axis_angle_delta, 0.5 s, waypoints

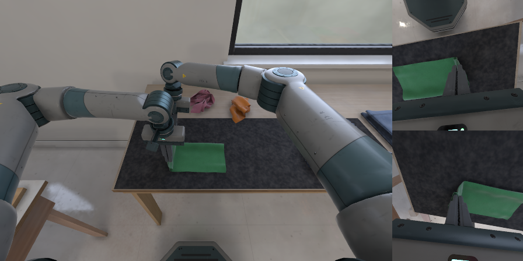R 576 102 91, -31 9 -95, -3 -100 -8, 2. L 467 106 82, 1 2 -100, 3 100 2, 2. Base. Head 0 49. Camera 135 1 627, 66 0 -76, 0 -100 0

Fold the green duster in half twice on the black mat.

right position: 0.0 -7.0 3.0; rotation: 0.99 -0.10 0.06 0.7; gripper: 0.0
left position: 0.0 -7.0 3.0; rotation: 0.99 0.11 -0.02 1.1; gripper: 0.3
base: 0.0 0.0 0.0
